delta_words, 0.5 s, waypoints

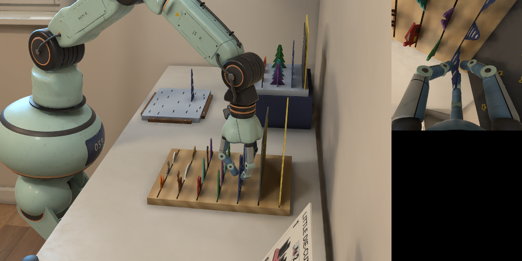R 94 619 1080, 0 100 0, 98 0 -19, 15, tips 0 -15 147, 14 8 147, -14 8 147. Base. Camera 712, -1 43 90, 100 3 0

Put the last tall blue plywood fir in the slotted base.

R right 0 close 13t500505499i496498499m508495500 B500500500
